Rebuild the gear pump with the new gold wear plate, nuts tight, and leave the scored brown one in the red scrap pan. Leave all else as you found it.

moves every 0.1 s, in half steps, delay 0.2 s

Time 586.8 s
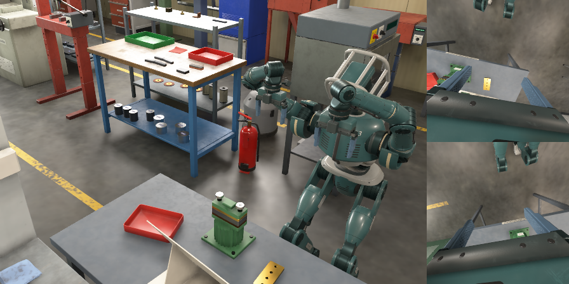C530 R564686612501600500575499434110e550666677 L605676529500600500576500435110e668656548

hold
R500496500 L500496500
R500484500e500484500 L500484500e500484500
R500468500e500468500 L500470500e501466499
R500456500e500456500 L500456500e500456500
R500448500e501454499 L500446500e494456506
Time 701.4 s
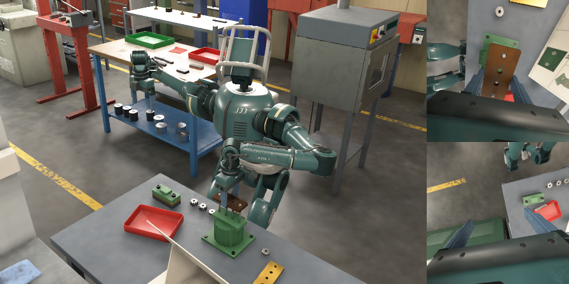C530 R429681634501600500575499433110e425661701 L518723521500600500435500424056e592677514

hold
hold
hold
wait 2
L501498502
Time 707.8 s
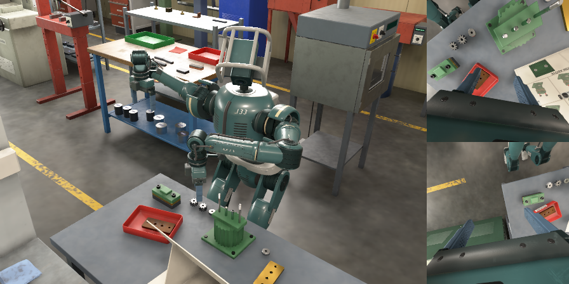C530 R429681634501600500575499433110e425661701 L492719524499600500515500401072e567670514

L604502427500470500500e602514508
L604502427500470500500e596516514
L604508427499470498500e588520519
L598518427499468498500e574520520
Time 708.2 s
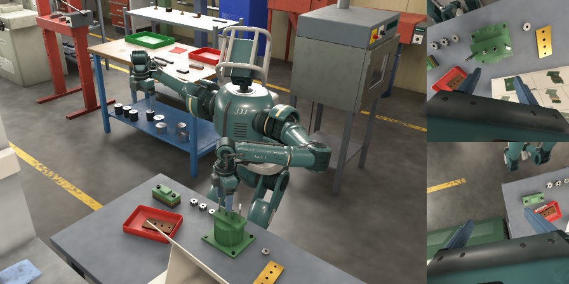C530 R429681634501600500575499433110e425661701 L515718509499600500537500407072e590673514

L587542427501466498500e562522520
L576566431500466500500
L556590440500468500500
L543604446500470500500
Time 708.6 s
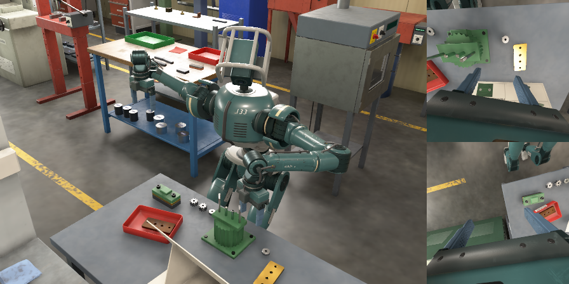C530 R429681634501600500575499433110e425661701 L537723494500600500559500419072e606677519

L536612450499470498500
L532610453498472501500
L520598469498482501500
L510584485498492501500e490514494
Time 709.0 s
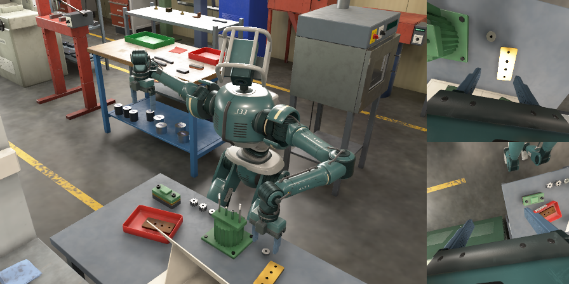C530 R429681634501600500575499433110e425661701 L547744482500600501576500435072e611684521

L502560493
L499536498
L498520501500500500500
L498510501
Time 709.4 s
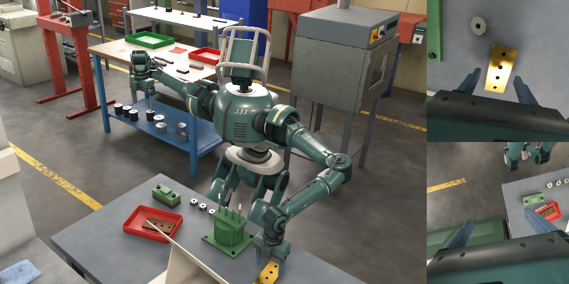C530 R429681634501600500575499433110e425661701 L551762477500600500581500441072e609687520

L498504501
hold
L500500500
hold
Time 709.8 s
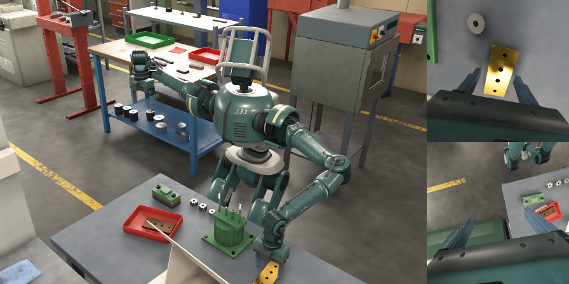C530 R429681634501600500575499433110e425661701 L551765477500600500581500442072e609688519

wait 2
L500496494
L501494489500502500500
L502498491
L501504496
hold
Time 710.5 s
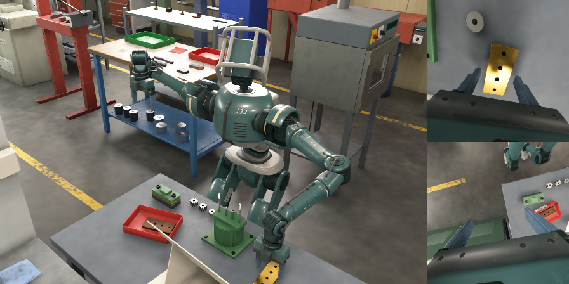C530 R429681634501600500575499433110e425661701 L551764476500600500581500441072e608688519

hold
hold
L500510500
L501520502500498500500
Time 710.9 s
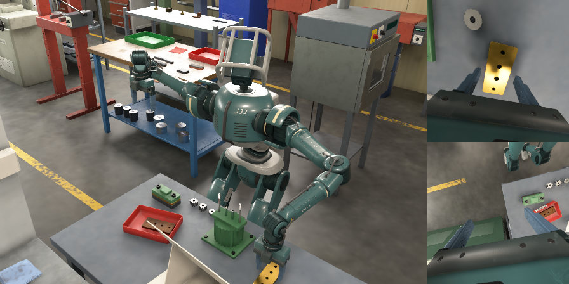C530 R429681634501600500575499433110e425661701 L551765475500600500581500441072e608688519

L501524502
L500522500
hold
L500504500
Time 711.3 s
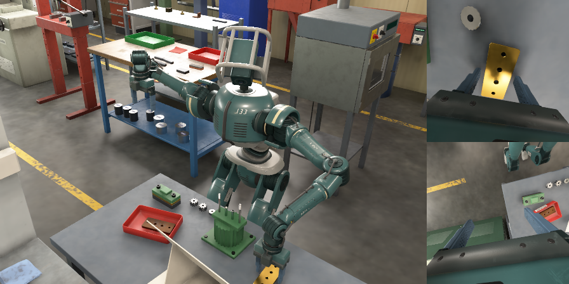C530 R429681634501600500575499433110e425661701 L551769476500600500581500441072e607689519

L500500500500500500460
L500502500500500500460
L500500500500500500460
hold
L500500500500500500460
L498500501500500500460
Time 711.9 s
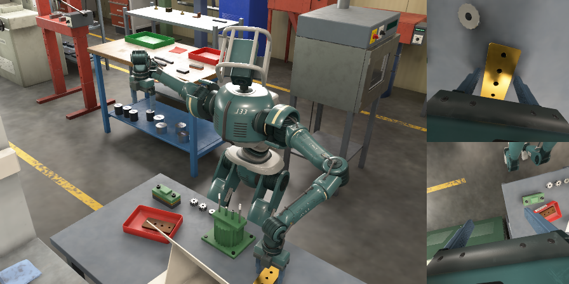C530 R429681634501600500575499433110e425661701 L551770476500600500581500441068e607690519

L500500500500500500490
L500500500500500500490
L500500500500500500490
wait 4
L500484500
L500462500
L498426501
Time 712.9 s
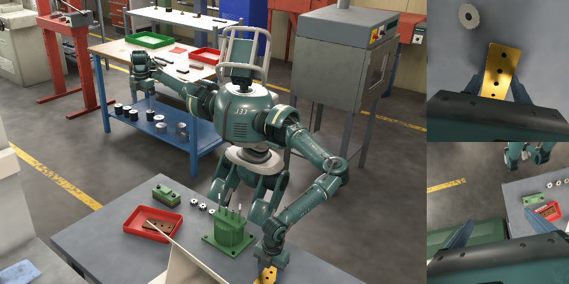C530 R429681634501600500575499433110e425661701 L551770476500600500581500441056e607690519

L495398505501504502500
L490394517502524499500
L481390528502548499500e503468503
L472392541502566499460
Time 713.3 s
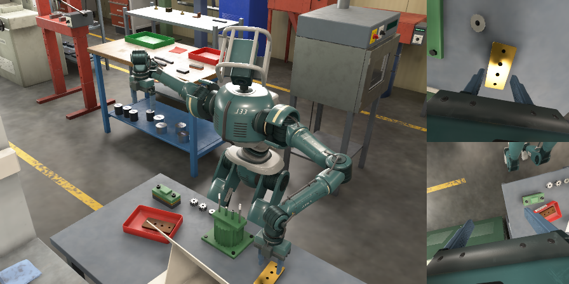C530 R429681634501600500575499433110e425661701 L551756476499600500580500441056e610687520

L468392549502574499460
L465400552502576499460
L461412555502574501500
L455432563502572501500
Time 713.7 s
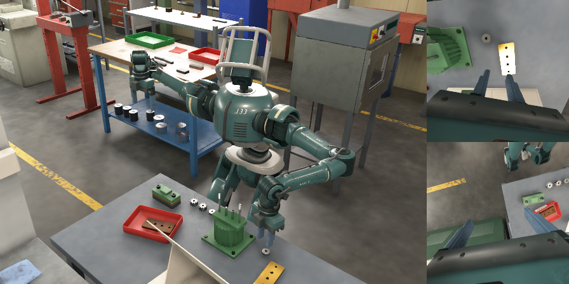C530 R429681634501600500575499433110e425661701 L545732484499600501547501412031e610681520

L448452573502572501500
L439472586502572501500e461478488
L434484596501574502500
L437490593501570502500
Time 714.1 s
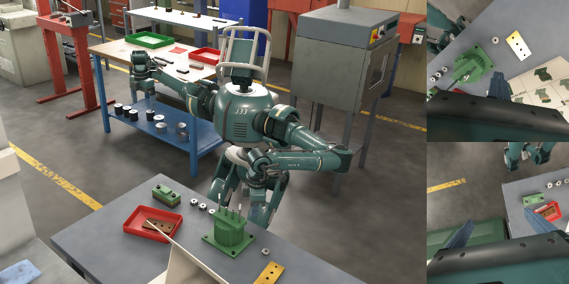C530 R429681634501600500575499433110e425661701 L535717497499600502495502400000e606677519

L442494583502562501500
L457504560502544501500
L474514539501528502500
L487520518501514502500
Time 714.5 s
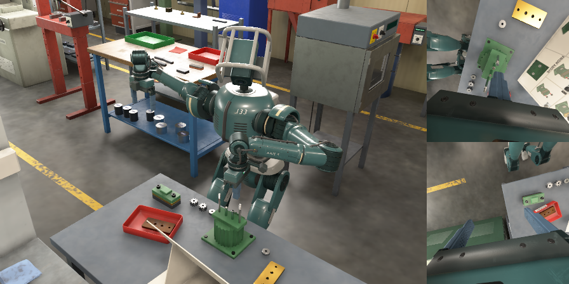C530 R429681634501600500575499433110e425661701 L522714516499600503446502416000e595673516

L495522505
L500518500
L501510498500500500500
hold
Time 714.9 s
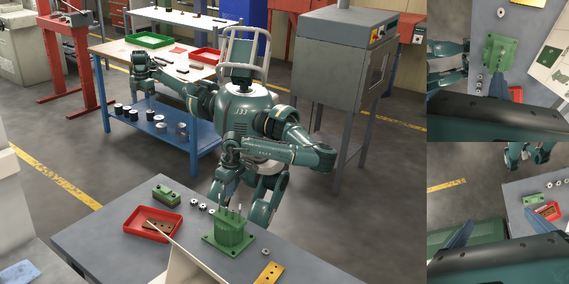C530 R429681634501600500575499433110e425661701 L518718522499600503435502424000e592674515

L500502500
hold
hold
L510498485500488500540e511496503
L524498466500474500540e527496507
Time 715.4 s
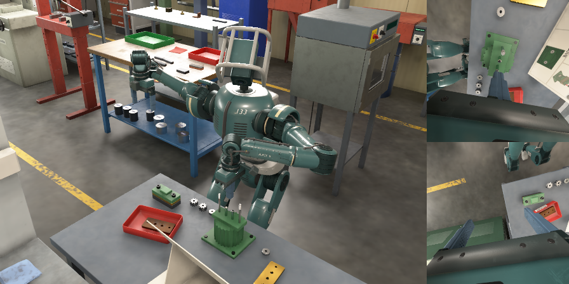C530 R429681634501600500575499433110e425661701 L518719521499600503435502424000e592675515

L542498442499454498540
L555500424499438498540
L566510409499422498540
L569528406499414496540
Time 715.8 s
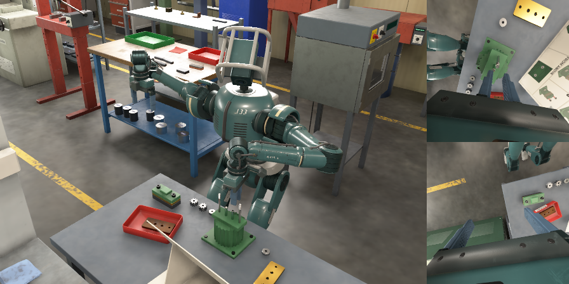C530 R429681634501600500575499433110e425661701 L524719513499600503456502410026e597675516

L565554413499412496532
L555576422498414499500e535520513
L549590430498414499500e524516510
L546598435498416499500
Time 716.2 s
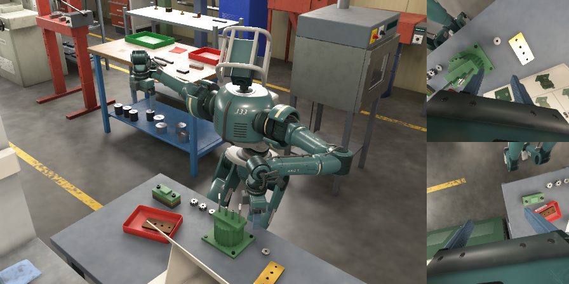C530 R429681634501600500575499433110e425661701 L539727494499600502517502402062e607679519

L541602440498418499500
L537600448498426499500
L526592466498452499500
L510578483498482501500
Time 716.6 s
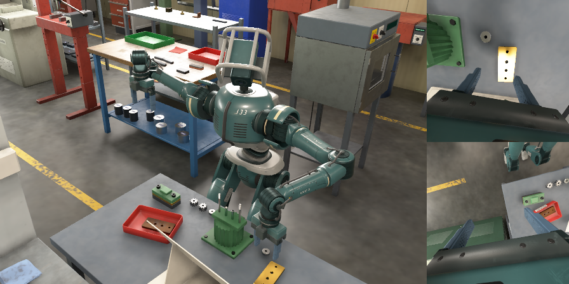C530 R429681634501600500575499433110e425661701 L549748480500600501572501430072e611684521

L502554493
L499534498
L498518501
L498510501
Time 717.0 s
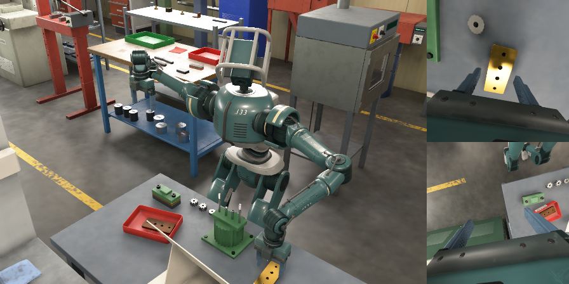C530 R429681634501600500575499433110e425661701 L551763477500600500581500441072e609688520

hold
hold
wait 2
L501508496
L502516491
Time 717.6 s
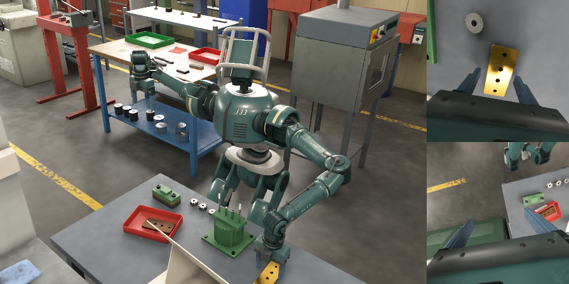C530 R429681634501600500575499433110e425661701 L551765477500600500581500441072e609689519

L500524492
L501524498
L500516500
hold
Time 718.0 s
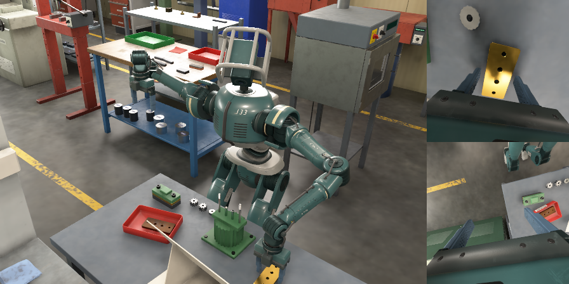C530 R429681634501600500575499433110e425661701 L551769475500600500581500441072e608690519

hold
L500500500500500500460
L500500500500500500460
L500500500500500500460
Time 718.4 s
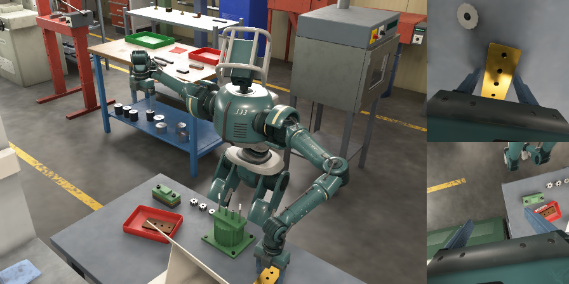C530 R429681634501600500575499433110e425661701 L551770475500600500581500441072e607690519

L500500500500500500460
L500500500500500500490
L500500500500500500490
L500500500500500500490
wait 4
L500482500
L500460500
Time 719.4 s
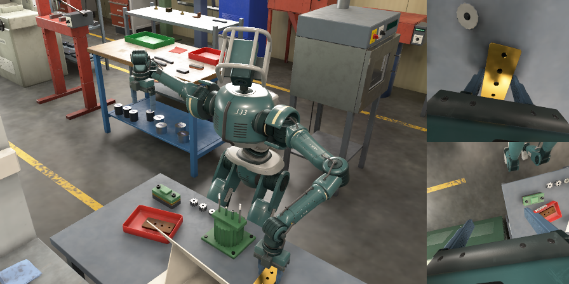C530 R429681634501600500575499433110e425661701 L551770475500600500581500441056e607690519

L498426501
L495398504500504500500e516470504
L488384516502526499500e510466506
L477382529502548501500e507470504
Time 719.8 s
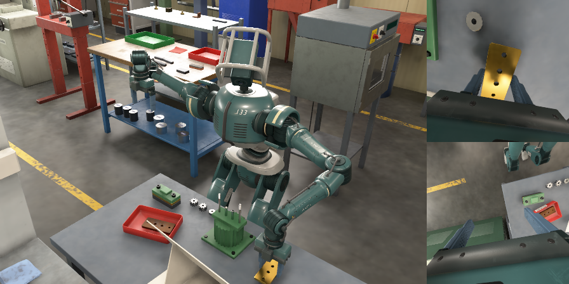C530 R429681634501600500575499433110e425661701 L551760476500600500581500441056e609688520

L470386542501564502500e503472503
L466388549501572502500
L465396552502574499500
L461406555502574499500
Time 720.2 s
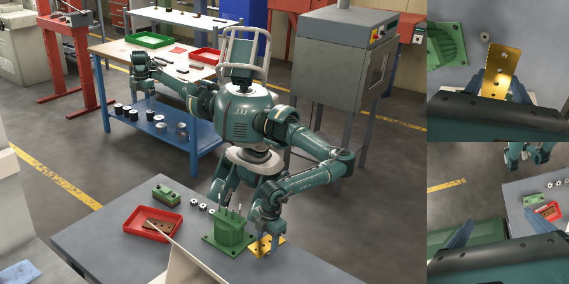C530 R429681634501600500575499433110e425661701 L546736482499600501553501415056e611682520

L452426566501574502500
L445446576501574504500
L438468588501574502500
L434480596501574502500e454482486
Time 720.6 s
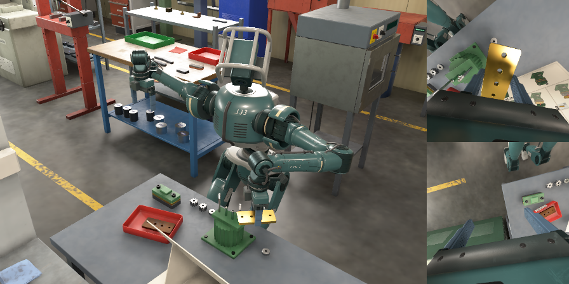C530 R429681634501600500575499433110e425661701 L537718495499600502502502400056e607677519

L435488593502568501500e452480486
L442490583503562503500
L457498560501546502500
L472508539501530502500
